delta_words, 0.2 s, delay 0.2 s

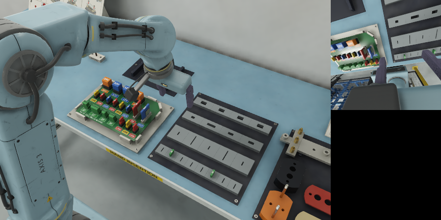R -28 548 559, 9 99 14, 84 1 -54, 72. Camera 703, -3 74 67, 100 5 0

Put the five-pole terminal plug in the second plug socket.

R right 78 up 19 near 20 tipnear 8 tipleft 5
